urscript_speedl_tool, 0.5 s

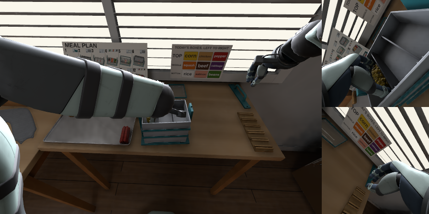R 321 278 393, 1 100 0, 15 -1 99, 12, tips 12 27 104, 20 52 105, 5 52 105, -8 34 56. L -38 393 336, -18 98 -2, 5 -1 -100, 47, tips 13 1 104, 12 -81 106, 5 -37 52, -8 -36 47. Base. Head 3 46. Camera 513, 0 72 70, 100 0 0

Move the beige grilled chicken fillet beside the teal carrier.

speedl(in_tool([0.000, 0.000, 0.000, 0.00, 0.00, 0.00]), a=5) # right
rq_move(218) # right
set_thumb([0.000, 0.000, 0.000]) # right
set_index([0.000, 0.000, 0.000]) # right
set_middle([0.000, 0.000, 0.000]) # right
set_ring([0.000, 0.000, 0.000]) # right
speedl(in_tool([-0.038, -0.006, -0.106, 0.00, 0.01, 0.01]), a=5) # left
rq_move(90) # left
set_thumb([0.000, 0.010, 0.000]) # left
set_index([0.001, -0.008, -0.001]) # left
set_middle([0.000, 0.000, 0.012]) # left
set_ring([0.000, 0.001, 0.006]) # left
set_base([0.000, 0.000, 0.000])
set_head([0.00, 0.00])
